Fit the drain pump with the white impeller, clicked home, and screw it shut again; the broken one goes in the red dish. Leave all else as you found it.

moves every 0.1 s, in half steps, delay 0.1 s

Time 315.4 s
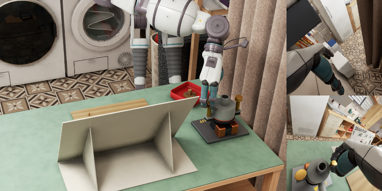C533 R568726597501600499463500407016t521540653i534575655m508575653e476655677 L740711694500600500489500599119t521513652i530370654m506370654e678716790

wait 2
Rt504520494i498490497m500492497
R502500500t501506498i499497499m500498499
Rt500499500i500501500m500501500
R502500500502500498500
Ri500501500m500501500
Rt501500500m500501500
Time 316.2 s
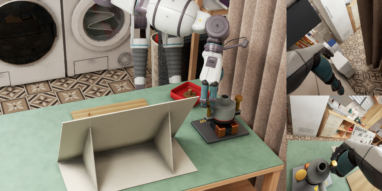C533 R568726597502600500463501407020t521538653i535577655m508577654e476655678 L741711694500600500489500599119t521513652i530370654m506370654e678716790

Rt501497500i500503500m500503500
Rt501496500i500504500m500504500
hold
Rt500499500i500501500m500501500
Ri499501500
R500498500m501500500
hold
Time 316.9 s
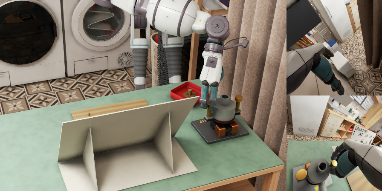C533 R568726597502600500463501407027t522534653i534582655m508581654e476655678 L741711694500600500489500599119t521513652i530370654m506370654e678716790

R500498500
R500496500
R500482500
R502464500t499497501i500502500m500503501
R506444503t499496501i500504500m500505501
R509438507500492502500t500496500e496464498
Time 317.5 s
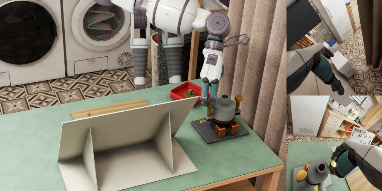C533 R569722597502600500464501407028t522534653i534582655m509582654e476653677 L741711694500600500489500599119t521513652i530370654m506370654e678716790

R515454508500466502500e476470499
R519478508500440502500e456484501
R521498508500426502500e451498503
R527498509500422500500e455502503
R529498509500422500500e463506504
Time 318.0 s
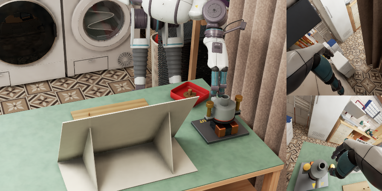C533 R573713599500600500498500400036t522530653i534586655m509586655e470648677 L741711694500600500489500599119t521513652i530370654m506370654e678716790

R531502511500422498500e474512503
R531502511500422498500e481514504
R531500511500424498500e492516503
R527502511502426498500e504524500
R527504509502428496500e516530500
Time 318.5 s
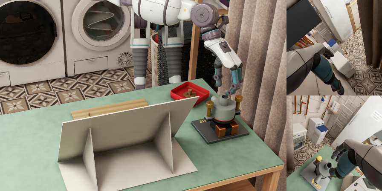C533 R580713601499600499556500417036t522530653i534586655m509586655e465650678 L741711694500600500489500599119t521513652i530370654m506370654e678716790

R529500509502428496500
R531500511500428498500
R531502511500426498500
R533502512502424500500
R533500512502426500500
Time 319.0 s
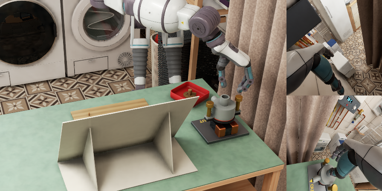C533 R588713604500600499597500474036t522530653i534586655m509586655e473658678 L741711694500600500489500599119t521513652i530370654m506370654e678716790

R533502512502432500500
R525502509502446500500e598490507
R517500506502462500500
R508498503500480502500
R502502502500492502500
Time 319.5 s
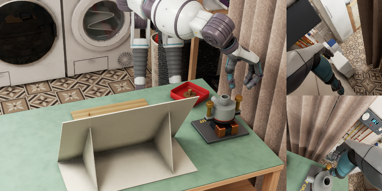C533 R595713607501600500596499527036t522530653i534586655m509586655e497659679 L741711694500600500489500599119t521513652i530370654m506370654e678716790

hold
hold
R500518498
R498534498t500501500i500499499m500499499
R498550498t500502500
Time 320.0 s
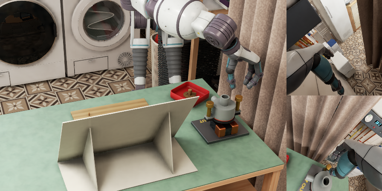C533 R595714607500600500595500530036t522530653i534586655m509586655e499659679 L741711694500600500489500599119t521513652i530370654m506370654e678716790

R498550498i500499500m500499500 L500500500
R498544500
R498536500
R498520500
Rt499497501
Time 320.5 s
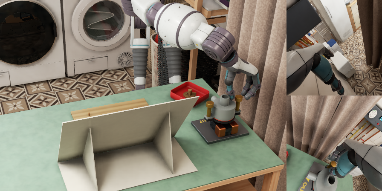C533 R595725607500600500595500530031t522534653i534585655m509585655e501664681 L741711694500600500489500599119t521513652i530370654m506370654e678716790

Rt499496501
Rt499499501i500498500m500498500
Rt499503500i500494500m500494500
Rt499505500i500491500m500491500
Rt499505500i500494500m500495500
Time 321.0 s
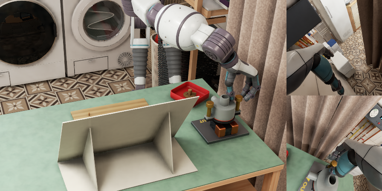C533 R595726607499600500595501530028t522534653i534583655m509583655e501665681 L741711694500600500489500599119t521513652i530370654m506370654e678716790

Rt500504500i500499500
Rt500505500m500500499
Rt500505499i499496499m500496499
Rt501516495i498489497m500491497
Rt503525490i498484495m499486494
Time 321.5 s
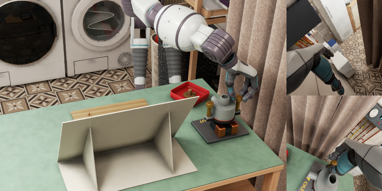C533 R594726606500600500595500530018t521540654i534579655m509578654e501665681 L741711694500600500489500599119t521513652i530370654m506370654e678716790

Rt504529489i498483495m499485494
hold
R500500500500504500500
R500500500500528500500e449502492
R500500500500554500500t503527490i496485495m500488495
R500500502500568500500t503526491i496486495m500490496
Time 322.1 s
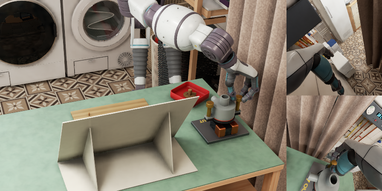C533 R594726606499600500598501518015t521540653i535576655m508575654e498665680 L741711694500600500489500599119t521513652i530370654m506370654e678716790

R500500502500570498500t503524491i497487495m500491496
R500500500498570498500t503523492i497487496e424476494
R500500500498570498500t504522492i497488496m500491496
R500500500498568500500e460478498
R500500500500566500500e477514504
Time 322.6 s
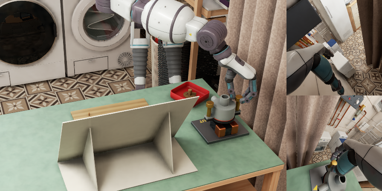C533 R594726607500600500591500458016t520540653i535576655m508576654e478662678 L741711694500600500489500599119t521513652i530370654m506370654e678716790

R502500500500570500500t505523492i497487496e491548509
R502500500498576500500t505525492m500490496e507562511
R500500500498582500500
R502500500500590502500
R502500500500592502500
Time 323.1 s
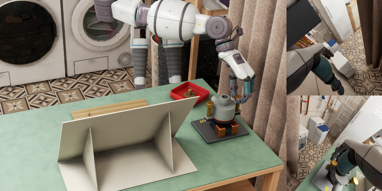C533 R595726607501600501546500411016t520540653i535576655m508576654e476671680 L741711694500600500489500599119t521513652i530370654m506370654e678716790

R502500500498586502500t506523492
R500500500498566502500e562496503
R500498500500536504500t508522493i497489496m500491496
Rt508521493
R498500500500500500500 L498498500
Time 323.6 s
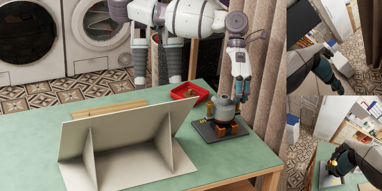C533 R595726607501600500494500400016t518540653i535575655m509576654e489671681 L741711694500600500489500599119t521513652i530370654m506370654e678716790

Rt509521493
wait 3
Rt508519494i497490497m500492497
Rt504509498i499495499m500496499
R500498500t500499500i501500500m499500500
Ri500501500m500501500
hold
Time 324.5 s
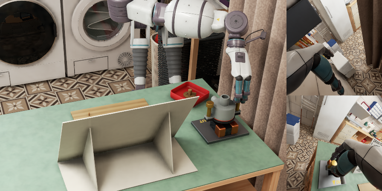C533 R595726607501600500494500400017t519539653i535576655m509576655e489671681 L741710694500600500489500599119t521513652i530370654m506370654e678716790

Rt501500500i499501500m500501500
Rt500499500i500502500m500502500
Rt500496499i500504499m500505499
Rt500495499i500504499
Rt501497500m500502500
Rt502500500
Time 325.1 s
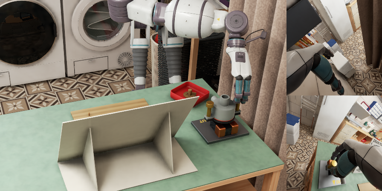C533 R595726607501600500494500400028t518533652i535582654m509582654e489671681 L741710694500600500489500599119t521513652i530370654m506370654e678716790

Rt502501501i499500501
Ri499499500
Rt501500500
R500498500
R500488500t501500500
R500472498
R496450500
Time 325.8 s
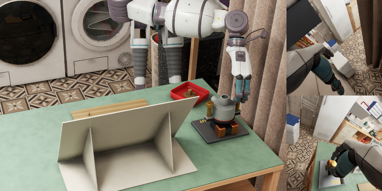C533 R595725607501600500494500400027t521534653i534581654m509582654e489671681 L741711694500600500489500599119t521513652i530370654m506370654e678716790

R490436503t500499500i500502500m500501500
R463440510500494500500t500496500i500505500m500505500e453470491
R430456518500486500500t500492500i500508500m500508500e410480494
R401472525502480502500t500490500i500510500m500510500e379490501
R390474530502480500500t500489500i500511500m500511500e370494508
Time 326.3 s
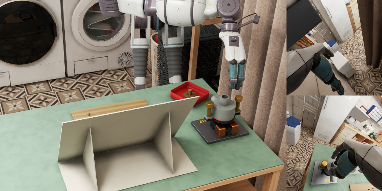C533 R588712609501600499498499400036t521530653i534586654m509586654e480665679 L741711694500600500489500599119t521513652i530370654m506370654e678716790

R388476530502480500500t500491500i500509500m500509500e370494514
R390480530502480500500e373494522
R392482530504480500500e378494529
R392478530504480500500e381490535
R390480532502480500500e383490541
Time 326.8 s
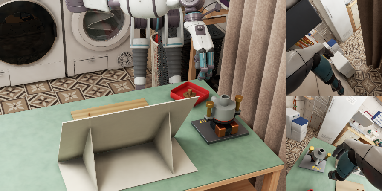C533 R560706617500600499516499401060t521518653i534598654m509598654e447664683 L741710694500600500489500599119t521513652i530370654m506370654e678716790

R388482532502480500500e382490547
R390482530502480500500e390488550
R396484527502482500500e400488553
R419486521502486500500
R444492514504490500500
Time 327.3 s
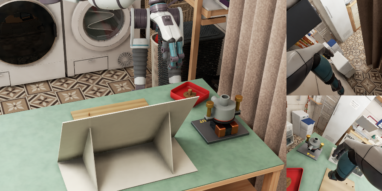C533 R531700625500600499533499406060t521518653i534598654m509598654e418661696 L740710694500600500489500599119t521513652i530370654m506370654e678716790

R471498509
R488498501502498500500
hold
hold
R500500500
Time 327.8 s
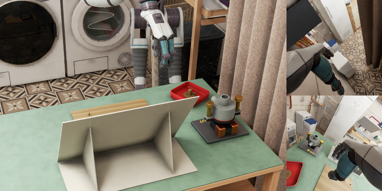C533 R525700627500600500537500407060t521518653i534598654m509598654e411660700 L741711694500600500489500599119t521513652i530370654m506370654e678716790

hold
hold
hold
hold
hold
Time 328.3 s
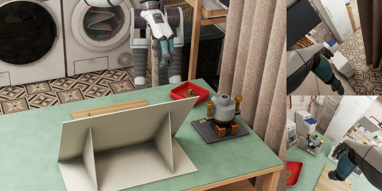C533 R525700627500600500537500407060t521518653i534598654m509598654e411660700 L741710694500600500489500599119t521513652i530370654m506370654e678716790

hold
hold
hold
hold
hold
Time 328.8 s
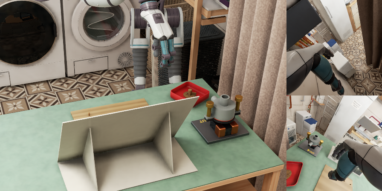C533 R525700627500600500537500407060t521518653i534598654m509598654e411660700 L741710694500600500489500599119t521513652i530370654m506370654e678716790

done
